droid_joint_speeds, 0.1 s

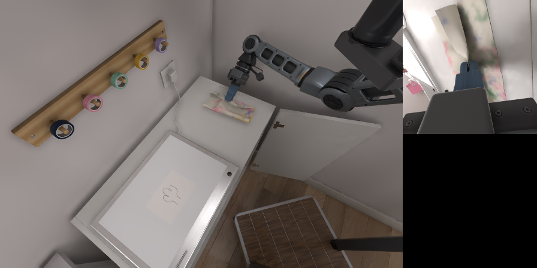R joints 8 30 -38 66 59 -99 -7, 765 256 832, -42 52 -74, 43 -61 -67, 2. Torso joints 490. Camera 242 479 1446, 51 -9 -85, -22 -97 -4

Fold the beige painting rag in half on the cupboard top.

[-0.05, 0.12, -0.02, -0.19, 0.04, -0.05, -0.20, 0.97, 0.000]
